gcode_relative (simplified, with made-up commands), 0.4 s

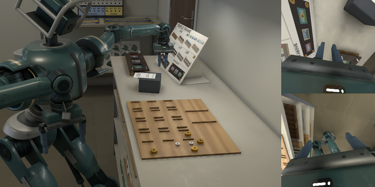R 320 -273 939, 0 0 -100, -44 -90 0, 110. L 127 757 888, 0 0 -100, -79 -62 0, 24. Base. Camera 991 -959 1513, -47 79 -39, 86 51 3

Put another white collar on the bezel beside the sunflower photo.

T2 G91 G1 X24.8 Y-33.2 Z41.7 A0.0 B-0.1 C2.5 S28.9
